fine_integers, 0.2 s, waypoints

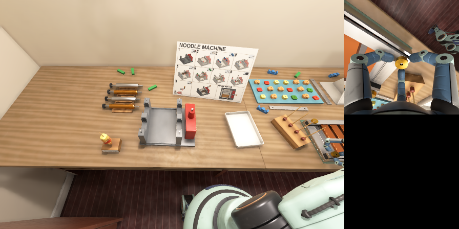R 234 -530 45, 0 0 -100, -9 100 0, 37, tips 0 -27 132, 22 13 132, -23 13 133. Base. Head 0 57. Camera 38 210 696, 54 0 -84, 0 -100 0
23437,-52982,4471,1420,-31363,-36,3687,0,-2662,13236,2246,1298,13215,-2339,1297,13261,0,0,0,13,10016

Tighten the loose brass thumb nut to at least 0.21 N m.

23392,-52991,4510,1935,-31337,-28,2712,0,-2062,13236,1845,1098,13215,-1839,1097,13261,1,45,-1,17,10013
